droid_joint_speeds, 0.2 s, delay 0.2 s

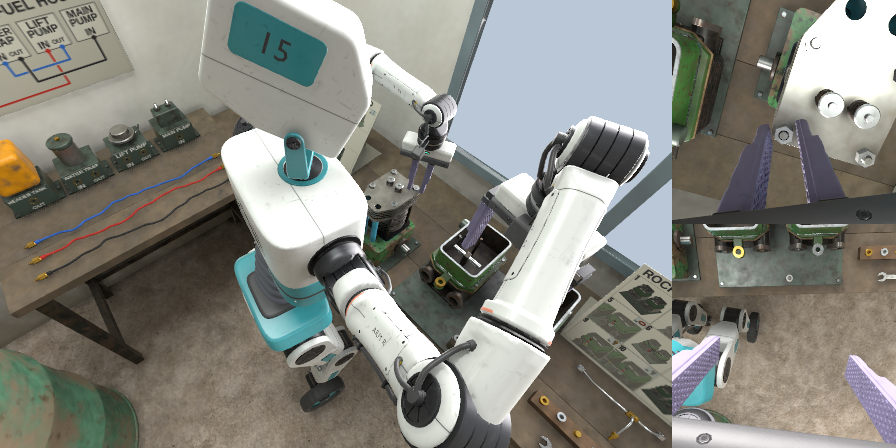R joints 18 129 24 103 -38 115 -152, 247 -365 536, 0 0 -100, 0 -100 0, 128. L joints 114 13 -102 93 -67 83 113, 421 8 289, 0 0 -100, -60 80 0, 25. Torso joints 372. Base. Camera -118 -462 1036, 29 51 -81, 87 -49 1

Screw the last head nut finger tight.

[-0.01, 0.01, 0.00, 0.00, 0.00, 0.00, 0.00, 0.00, 0.18, -0.03, -0.22, 0.01, 0.19, -0.18, 1.00, 1.00, -0.001, 0.000, 0.000, 0.00]
